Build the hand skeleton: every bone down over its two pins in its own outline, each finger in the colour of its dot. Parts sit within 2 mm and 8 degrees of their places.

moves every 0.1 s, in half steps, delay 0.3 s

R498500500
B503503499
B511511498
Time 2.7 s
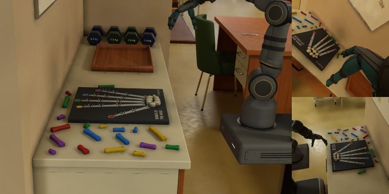C521 R540593693501600500401501490081t513490603i518589604m503589605e620567647

B522523496
B532534494
B539541492
B543545491
B543545491
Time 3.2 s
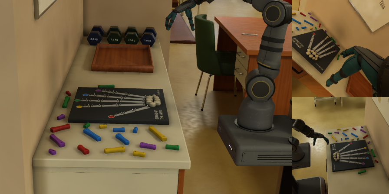C521 R535593688501600499400501490081t513490603i518589604m503589605e616567643

B539541492
B532534494
B523524495
B512513497
hold
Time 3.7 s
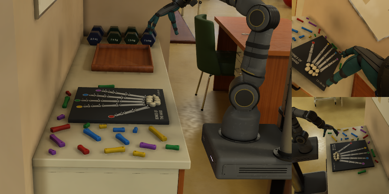C521 R519593669501600500400501493081t513490603i518589604m503589605e599567621

hold
hold
hold
R486518504t500501501i500499501m500498500
R475538513t500507501i500493501m500493500
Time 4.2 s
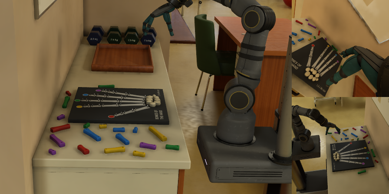C521 R515593663501600500400501494081t513490603i518589604m503589605e593567614

R456566520t500511501i500488501m500488500
R441584528t500514501i500490500m500488500
R434596530t500513500i500494499m500488500
R432602533t500512500i500493499m500488500
R432606533t500512500i500490500m500488500
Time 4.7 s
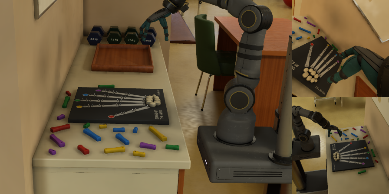C521 R510600665501600499400501494070t513498604i518579607m503581605e591567614

R431608535t500512500i500489500m500488500
R429606538t500504500i500489500m500495500
R429604538t500503500i500495500m500495500
R431604535t500499500i500499500m500499500
R432602531t501510498i500494499m500495499
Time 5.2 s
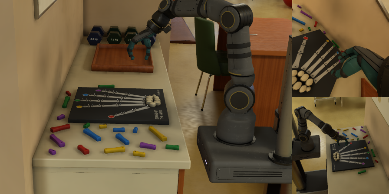C521 R496622672502600499400502494036t513516605i518566606m503563605e576567618

R443588528t500501500i500498500m500499500
R456570522t500508499i500493499m500497500
R475542513t499498500i500501500m500501500
hold
Rm500501500
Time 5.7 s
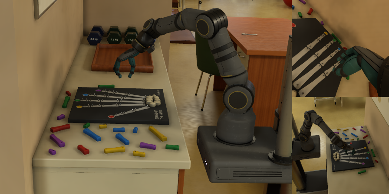C521 R483642679502600499400502494026t513520604i518559605m503559605e557574623

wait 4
R498498501
hold
hold
hold
R481502493500496500500
R461504486500492500500
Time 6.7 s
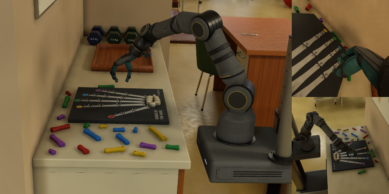C521 R480646680501600500400501494028t512519604i518560605m503560605e553576625

R431506475500484500500
R411508468500480500500
R397508463500476500500
R394510460500476500500
R394508460500476500500
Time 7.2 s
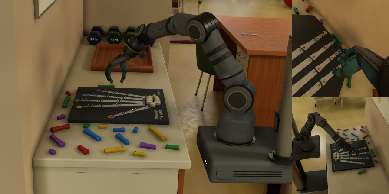C521 R473646677501600500401501488028t512519604i518560605m503560605e550578626

R398508461501476502500
R415506469501480502500
R434506476501484502500
R461502488
R481500493
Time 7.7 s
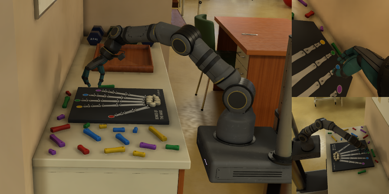C521 R452648669502600500404502471028t512519604i518560605m503560605e537590630

hold
hold
hold
R503500481500496500500
R508500459500494500500
R515500426500490500500
